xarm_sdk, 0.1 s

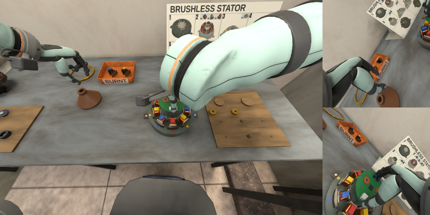R 423 -13 961, 0 -1 -100, 100 6 0, 72, tips 13 -1 105, 20 83 105, 5 83 106. L 465 273 1001, 0 0 -100, -97 26 0, 16, tips 13 -19 104, 13 -59 105, 6 -36 62. Base. Head 3 41. Camera 214 7 1231, 54 4 -84, 6 -100 -1
right.set_servo_cartesian([422.7, -13.2, 961.4, -179.9, 0.8, 93.6])
right.set_gripper_position(759)
right.move_thumb(12.6, -1.2, 104.5)
right.move_index(19.9, 83.2, 105.2)
right.move_middle(5.3, 83.4, 105.5)
left.set_servo_cartesian([465.4, 273.5, 1001.4, 179.9, -0.1, -105.2])
left.set_gripper_position(169)
left.move_thumb(13.2, -18.9, 104.3)
left.move_index(12.9, -58.9, 105.2)
left.move_middle(5.5, -36.2, 62.0)
base.move(0.0, 0.0, 0.0)
head.move(3.4, 41.3)

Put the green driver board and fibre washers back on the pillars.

right.set_servo_cartesian([422.9, -13.4, 956.0, -179.9, 0.8, 93.6])
right.set_gripper_position(605)
right.move_thumb(12.7, 13.6, 105.1)
right.move_index(19.2, 76.1, 106.9)
right.move_middle(5.5, 76.4, 106.0)
left.set_servo_cartesian([465.4, 273.3, 1001.5, 179.9, 0.0, -105.2])
left.set_gripper_position(170)
left.move_thumb(13.5, -19.1, 103.9)
left.move_index(12.9, -58.7, 105.2)
left.move_middle(5.5, -37.0, 61.6)
base.move(-0.2, 0.0, 0.0)
head.move(3.4, 41.4)
